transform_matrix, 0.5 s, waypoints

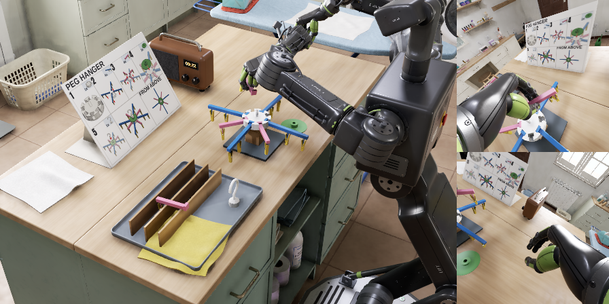R 486 -379 220, 0 26 -97, 99 12 3, 15, tips 15 31 125, 24 62 125, 6 62 125, -10 41 66, -21 39 59. L 535 -72 197, 29 -5 -96, -59 -79 -14, 6, tips 15 -36 124, 22 -57 126, 6 -57 124, -10 -43 56, -22 -42 51. Base. Camera -228 1393 1162, 40 -69 -60, -87 -50 0
right matrix: -0.125 0.992 0.001 0.486 0.958 0.121 0.258 -0.379 0.256 0.033 -0.966 0.220; gripper: 0.015; thumb: 0.015 0.031 0.125; index: 0.024 0.062 0.125; middle: 0.006 0.062 0.125; ring: -0.010 0.041 0.066; little: -0.021 0.039 0.059
left matrix: 0.753 -0.591 0.289 0.535 -0.605 -0.795 -0.050 -0.072 0.259 -0.138 -0.956 0.197; gripper: 0.006; thumb: 0.015 -0.036 0.124; index: 0.022 -0.057 0.126; middle: 0.006 -0.057 0.124; ring: -0.010 -0.043 0.056; little: -0.022 -0.042 0.051
base: 0.000 0.000 0.000

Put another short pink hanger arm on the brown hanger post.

right matrix: -0.125 0.992 0.001 0.486 0.959 0.121 0.258 -0.379 0.256 0.033 -0.966 0.221; gripper: 0.016
left matrix: 0.729 -0.612 0.306 0.535 -0.627 -0.777 -0.062 -0.088 0.275 -0.147 -0.950 0.145; gripper: 0.000; thumb: 0.019 -0.061 0.113; index: 0.020 -0.041 0.119; middle: 0.005 -0.046 0.119; little: -0.021 -0.042 0.051
